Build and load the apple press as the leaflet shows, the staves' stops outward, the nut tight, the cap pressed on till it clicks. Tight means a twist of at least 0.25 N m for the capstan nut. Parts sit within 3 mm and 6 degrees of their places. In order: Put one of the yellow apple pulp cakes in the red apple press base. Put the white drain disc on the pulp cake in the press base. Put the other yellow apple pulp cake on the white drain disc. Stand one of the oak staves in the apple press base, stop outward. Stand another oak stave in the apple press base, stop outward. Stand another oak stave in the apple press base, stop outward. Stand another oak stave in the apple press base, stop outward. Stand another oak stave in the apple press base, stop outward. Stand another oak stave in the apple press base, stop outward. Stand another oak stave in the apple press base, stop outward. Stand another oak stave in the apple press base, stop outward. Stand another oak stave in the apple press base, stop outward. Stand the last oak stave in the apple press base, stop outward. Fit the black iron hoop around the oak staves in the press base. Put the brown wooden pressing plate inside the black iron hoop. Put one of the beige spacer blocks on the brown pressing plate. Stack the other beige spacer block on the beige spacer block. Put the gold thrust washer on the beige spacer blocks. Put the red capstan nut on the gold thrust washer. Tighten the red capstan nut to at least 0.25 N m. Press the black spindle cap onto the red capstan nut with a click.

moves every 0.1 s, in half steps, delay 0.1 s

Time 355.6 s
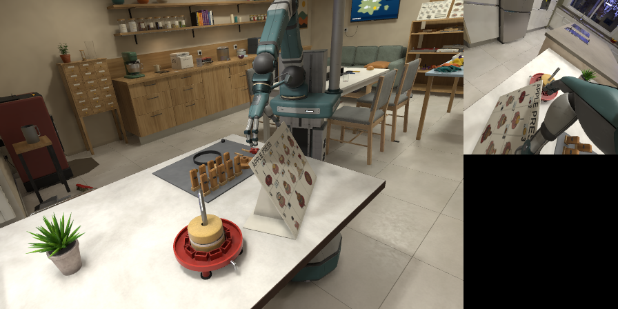C524 R525583469527596499433518428096t515478618i521616619m504616620e555483563

R501500501 B457498566
B454497572
B452497578
B449496581
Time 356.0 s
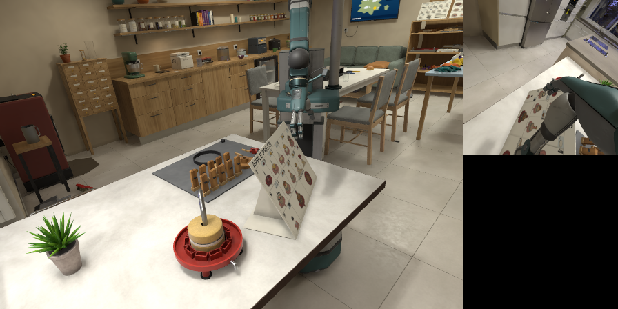C524 R562583478527596504449518416096t515478618i521616619m504616620e572483575

R501498501 B448496582
B448496583
B448496582
B449496580
